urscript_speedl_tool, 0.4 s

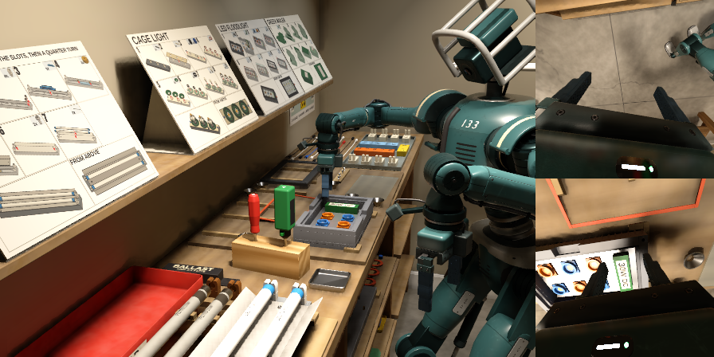R 170 576 1784, -1 100 0, 25 0 97, 62. L 286 492 945, 1 100 0, 62 0 78, 110. Base. Camera 675, -1 29 96, 100 2 0

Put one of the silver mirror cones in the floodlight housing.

speedl(in_tool([0.015, 0.285, -0.001, 0.01, -0.01, -0.17]), a=5) # right
rq_move(107) # right
speedl(in_tool([0.000, 0.000, 0.000, 0.00, 0.00, 0.00]), a=5) # left
rq_move(0) # left
set_base([0.000, 0.000, 0.000])
